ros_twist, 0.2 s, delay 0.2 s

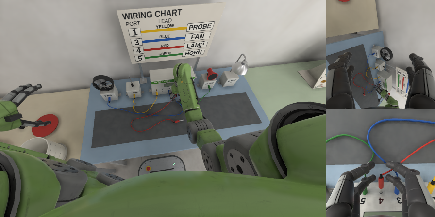R 535 -173 45, 2 0 -100, -1 100 0, 24, tips 18 -20 146, 18 20 147, -18 20 146, -18 -20 146. L 396 439 349, 70 -11 -71, 69 -15 71, 126, tips 18 74 147, 18 -74 147, -18 -74 147, -18 74 147. Base. Head -9 63. Camera 95 -8 778, 45 -7 -89, -15 -99 0

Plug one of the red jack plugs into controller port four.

right_twist: {linear: {x: -0.004, y: 0.000, z: -0.001}, angular: {x: 0.00, y: 0.00, z: -0.02}}
right_gripper: {position: 0.024}
right_thumb: {thumb_x: 0.000, thumb_y: 0.000, thumb_z: 0.000}
right_index: {index_x: 0.000, index_y: 0.000, index_z: 0.000}
right_middle: {middle_x: 0.000, middle_y: 0.000, middle_z: 0.000}
right_ring: {ring_x: 0.000, ring_y: 0.000, ring_z: 0.000}
left_twist: {linear: {x: 0.000, y: 0.000, z: 0.000}, angular: {x: 0.00, y: 0.00, z: 0.00}}
left_gripper: {position: 0.126}
left_thumb: {thumb_x: 0.000, thumb_y: 0.000, thumb_z: 0.000}
left_index: {index_x: 0.000, index_y: 0.000, index_z: 0.000}
left_middle: {middle_x: 0.000, middle_y: 0.000, middle_z: 0.000}
left_ring: {ring_x: 0.000, ring_y: 0.000, ring_z: 0.000}
cmd_vel: {linear: {x: 0.000, y: 0.000}, angular: {z: 0.00}}
head: {pan: 0.00, tilt: 0.00}
